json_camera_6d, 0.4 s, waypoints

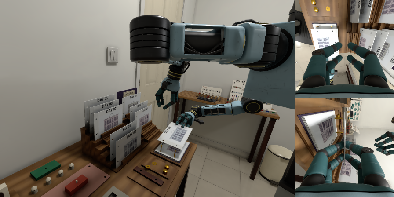R 182 154 804, -66 31 -68, 1 -91 -42, 0, tips 18 -5 130, 19 6 130, -19 5 130, -19 -6 130. L 78 29 678, -26 89 37, -82 -41 40, 12, tips 19 14 131, 19 -14 131, -19 -14 131, -19 14 131. Base. Camera 454, 8 -96 -28
{"right": {"position": [0.182, 0.154, 0.804], "rotation": [0.751, 0.282, -0.598, 0.008, -0.909, -0.418], "gripper": 0.000, "thumb": [0.018, -0.005, 0.130], "index": [0.019, 0.006, 0.130], "middle": [-0.019, 0.005, 0.130], "ring": [-0.019, -0.006, 0.130]}, "left": {"position": [0.078, 0.029, 0.678], "rotation": [-0.510, 0.203, -0.836, -0.820, -0.408, 0.401], "gripper": 0.012, "thumb": [0.019, 0.014, 0.131], "index": [0.019, -0.014, 0.131], "middle": [-0.019, -0.014, 0.131], "ring": [-0.019, 0.014, 0.131]}, "base": [0.000, 0.000, 0.000]}

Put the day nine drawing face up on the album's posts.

{"right": {"position": [0.176, 0.159, 0.795], "rotation": [0.751, 0.282, -0.598, 0.009, -0.909, -0.417], "gripper": 0.000, "thumb": [0.018, 0.023, 0.110], "index": [0.019, -0.034, 0.094], "middle": [-0.019, -0.034, 0.093], "ring": [-0.019, 0.034, 0.094]}, "left": {"position": [0.050, 0.017, 0.698], "rotation": [-0.508, 0.202, -0.837, -0.822, -0.404, 0.402], "gripper": 0.011, "thumb": [0.018, 0.014, 0.131], "index": [0.019, -0.014, 0.131], "middle": [-0.019, -0.014, 0.131], "ring": [-0.019, 0.014, 0.131]}, "base": [0.000, 0.000, -0.001]}
